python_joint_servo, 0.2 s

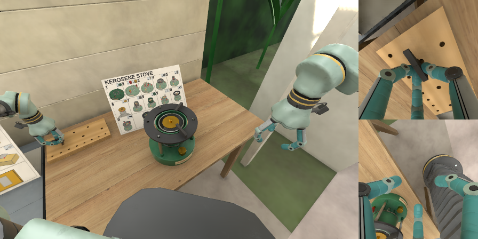R joints 108 48 -101 115 -111 106 44, 441 -223 261, 0 0 -100, -98 19 0, 65, tips 0 -41 143, 35 20 142, -35 20 143. L joints 85 77 -111 60 -100 79 2, 389 677 66, 0 0 -100, 72 69 0, 4, tips 0 14 146, 5 -6 144, -5 -6 144. Torso joints 403. Base. Camera 105 18 639, 68 14 -72, 20 -98 0
right.servo_j([1.883, 0.834, -1.757, 2.010, -1.945, 1.842, 0.764])
right.gripper.move(0.065)
right.move_thumb(0.000, -0.041, 0.143)
right.move_index(0.035, 0.020, 0.142)
right.move_middle(-0.035, 0.020, 0.143)
left.servo_j([1.480, 1.340, -1.933, 1.055, -1.747, 1.381, 0.043])
left.gripper.move(0.004)
left.move_thumb(0.000, 0.014, 0.146)
left.move_index(0.005, -0.006, 0.144)
left.move_middle(-0.005, -0.006, 0.144)
torso.move(0.403)
base.move(0.000, 0.000, 0.000)

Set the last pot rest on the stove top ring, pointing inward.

right.move_thumb(0.000, -0.040, 0.142)
right.move_index(0.035, 0.020, 0.143)
right.move_middle(-0.035, 0.021, 0.143)
left.servo_j([1.578, 1.375, -1.935, 1.207, -1.861, 1.468, -0.076])
left.gripper.move(0.020)
left.move_thumb(0.000, -0.011, 0.131)
left.move_index(-0.019, 0.011, 0.123)
left.move_middle(0.018, 0.011, 0.123)
